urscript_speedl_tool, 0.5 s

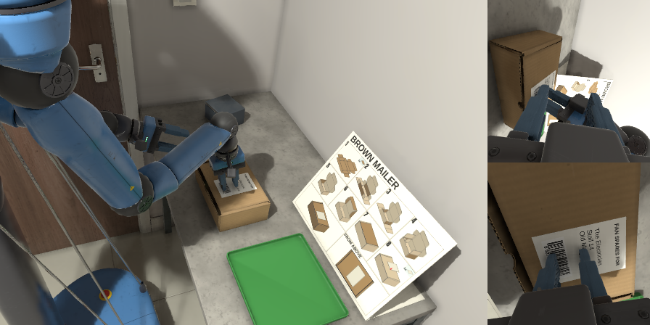R 30 836 842, 13 99 5, 92 -13 37, 28. L -120 742 910, 91 35 21, 33 -93 13, 50. Base. Camera 1726, 6 66 75, 100 -9 0

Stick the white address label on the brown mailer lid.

speedl(in_tool([-0.119, -0.003, -0.136, 0.00, 0.00, 0.00]), a=5) # right
rq_move(120) # right
speedl(in_tool([0.001, 0.001, 0.001, 0.00, 0.00, 0.00]), a=5) # left
rq_move(118) # left
set_base([0.000, 0.000, 0.000])
